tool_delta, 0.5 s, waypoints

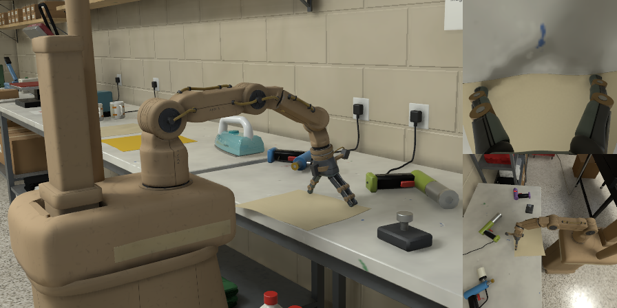R 255 441 1484, 20 97 13, 58 -2 -81, 106, tips 0 -81 111, 10 75 117, -10 81 112. Camera 445, -1 20 98, 100 4 0

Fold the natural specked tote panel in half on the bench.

R498500502499499500500t500513508i500493503m500487507
